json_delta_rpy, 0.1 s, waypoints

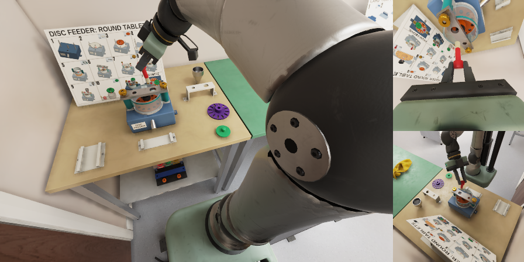R 481 157 247, 38 58 -72, -89 44 -11, 23. Base. Camera 4 128 485, 59 -18 -79, -29 -96 0

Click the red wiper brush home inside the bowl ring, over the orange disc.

{"arm": {"position": {"x": 8.1, "y": 45.0, "z": -13.0}, "rotation": {"roll": 4.8, "pitch": 4.5, "yaw": -3.6}, "grip": 0.00}, "base": {"forward": 0.0, "left": 0.3, "turn_left": 0.0}}
